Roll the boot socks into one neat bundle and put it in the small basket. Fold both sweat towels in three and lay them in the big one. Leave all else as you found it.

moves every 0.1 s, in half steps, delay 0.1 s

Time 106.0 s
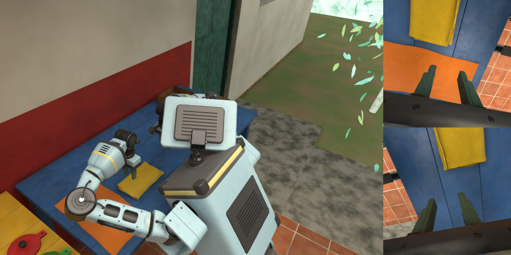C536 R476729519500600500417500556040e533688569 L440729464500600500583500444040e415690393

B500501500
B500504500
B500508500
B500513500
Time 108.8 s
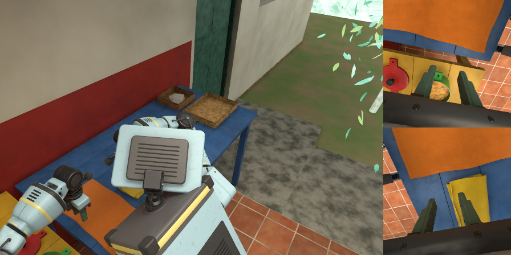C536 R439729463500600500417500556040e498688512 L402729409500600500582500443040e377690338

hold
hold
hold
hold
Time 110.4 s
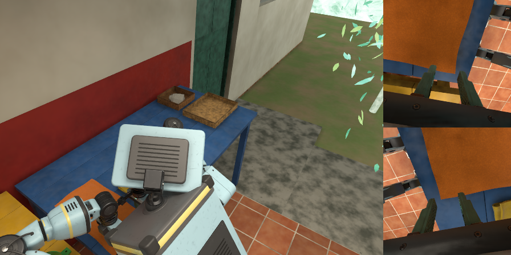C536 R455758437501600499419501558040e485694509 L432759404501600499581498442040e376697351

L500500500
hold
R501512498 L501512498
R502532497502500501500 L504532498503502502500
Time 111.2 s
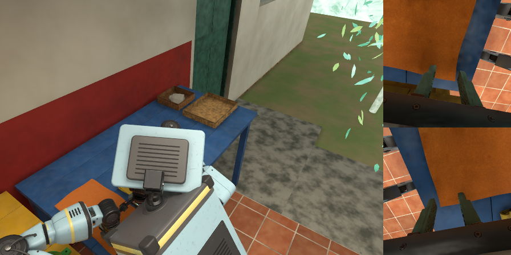C536 R456769437498600501419498558040e481699508 L433770403499600501581501442040e375702354

R498538499502500504485 L501536498502500504485
R493518502 L496518502
R491504508500500500490 L490504507502500501490
R491504508501500498490 L488504506500500500490
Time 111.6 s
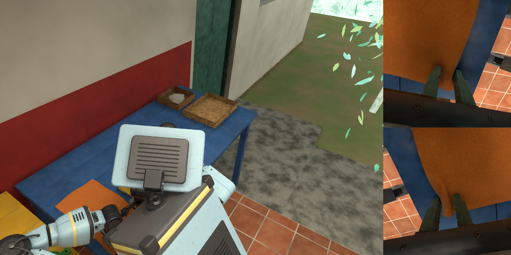C536 R455774437496600502419496558024e480701508 L432774403497600502581504442025e374705356

R491504508501500498490 L488504506500500500490
R496504505498500499495 L493504502498500499490
R499504502 L497504500498500499495
hold
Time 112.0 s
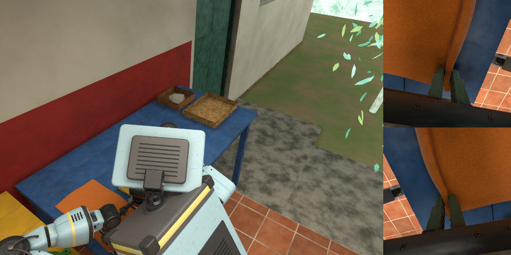C536 R454774438496600502419496558010e480701508 L431774404497600502581504442011e374705355

R502504501501500498495 L500504500500500500495
R502504501501500498495 L500504500500500500495
hold
L501504498498500499500
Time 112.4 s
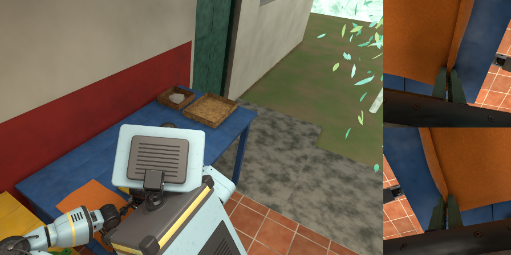C536 R454774438497600502419496558005e480701508 L431774404497600503581504442005e374705355

hold
R502504501500500500490 L500504500498500499490
hold
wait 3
R490480507496500492500 L489480504495500494500e499486484
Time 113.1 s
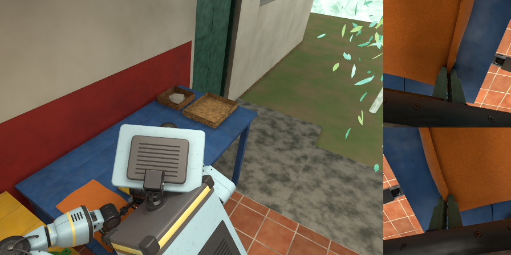C536 R454774438496600502419495558004e480701508 L431774404497600502581504442004e374705355

R478456516492500487500 L478454513491500488500
R470446523491500486500 L467442521491500486500
R466446525490500487500 L465446524491500486500
R460452527490500487500 L460454527490500487500
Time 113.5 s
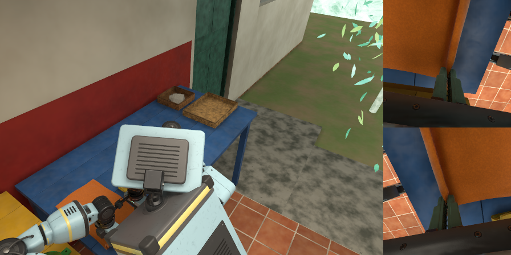C536 R449765442505600497419506558004e485700510 L426765408506600497581494442004e374702350

R456460532491500486500e503494500 L454460531490500487500
R452468534491500486500 L452468534490500487500
R449476535491500486500 L452476534491500486500
R451488536491500486500 L451486536491500486500e501508518
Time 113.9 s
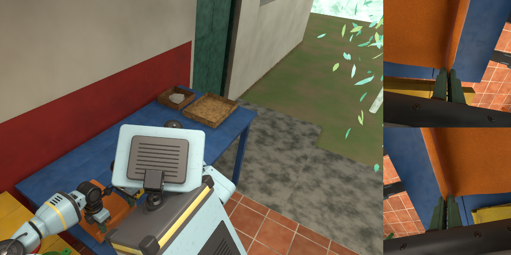C536 R439757449515598489420518557004e484700510 L416757414515598489580481443004e374703352

R451494539492500487500 L450494537491502488500e504506528
R451504539491500488500 L451504539491502488500e503516532
R450514537490500487500 L453516537490500487500e504522535
R451522536491500486500 L452526534490500487500e505528536
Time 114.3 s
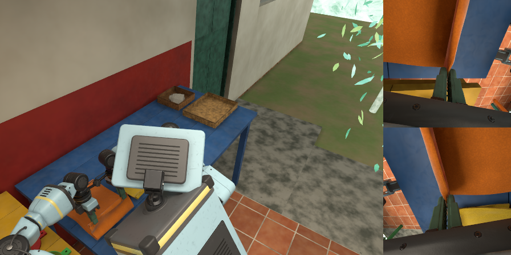C536 R429756457524595482423530555004e479704508 L406756423525595482577469444004e375706358

R454530535492500487500 L454534531491500488500e506530539
R460538530492500487500 L460538527491500488500e507532538
R465544527492500487500 L465542527490500487500e511530538
R469548522491500488500 L470546523490500487500
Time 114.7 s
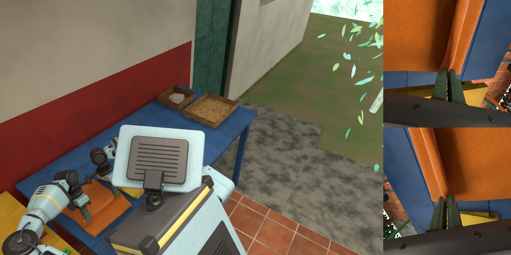C536 R419763464534591475426542553004e472711504 L397763429534591475573458447004e377712367

R472548517491500488516 L476548519491500488516
R486534509 L487534510
hold
R501498498500500500500 L500500500500500500500
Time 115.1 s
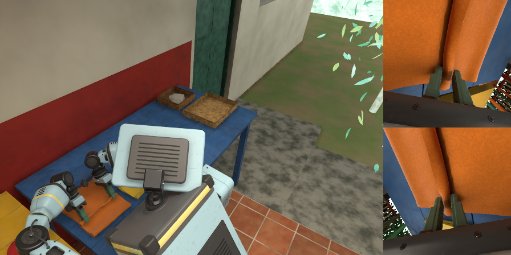C536 R415771467540587471430550550020e467717500 L392771433541586471570450449020e379717372

L500500500
hold
hold
R500500500
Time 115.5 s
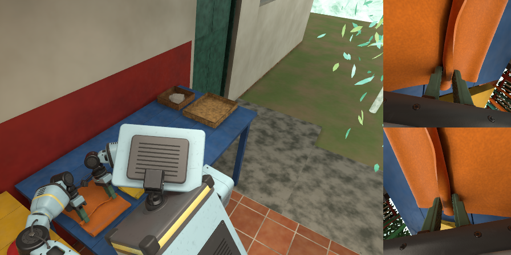C536 R415771467541587471430550550020e467717500 L392771433541586470570450449020e379718372

hold
R496500502502500501504 L496500502502500501504
R479500514509500512500 L479500514509500512500
R460498527516500522500 L460498527516500522500
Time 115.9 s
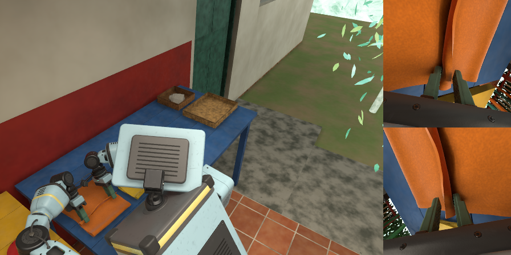C536 R413771468538589473428546552024e467716500 L391771434538588473572453448024e379717372

R448492536518500529500 L445492537520500527500
R441486539520500530505e501470496 L440484540520500530505
R437476545522500531500 L434474545522500531500e507464508
R430466550523500530505 L427466551522500531506
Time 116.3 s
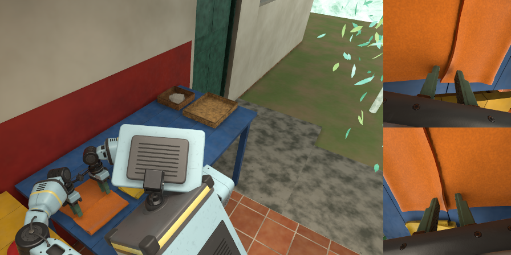C536 R401768476518598487421522557029e467710499 L378768442518597487579477443029e380712373

R428460553522500531500 L421460556522500531500
R425460554522500531506 L421460556523500530505
R424458555522500531500 L421458556523500530500
R427462551521500528500e485480476 L425460551522500531500
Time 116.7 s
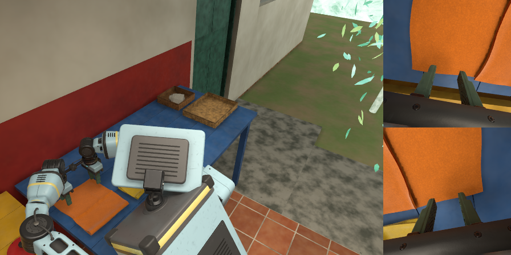C536 R385759488495600503419495558040e464706495 L361759454496600503581505441040e383707378

R453476533514500518500 L453476533513500520500e512486514
R483490512507500508500
L499498502
hold
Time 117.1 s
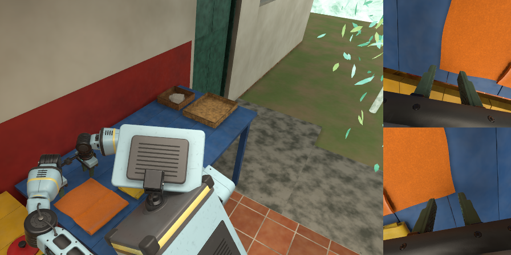C536 R379756492487599510420484557040e463704493 L355756458488599509580515442040e384705380

hold
hold
R496524502495500494500 L498524503496500495500
R494548505491500488500 L495548506493500490500
R490562507490500487500 L493562510491500486500
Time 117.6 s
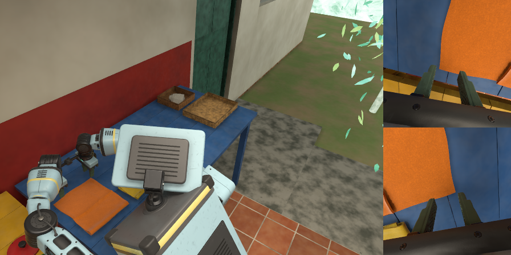C536 R379759493490599507419488558040e460707490 L355759459490599507580512442040e386709383

R491558508490500487500 L490556510491500486500
R494550505491500488500 L494550508493500490500
R492544504494500491500 L495544506495500494500
R495536504496500492485 L496536502496500495485
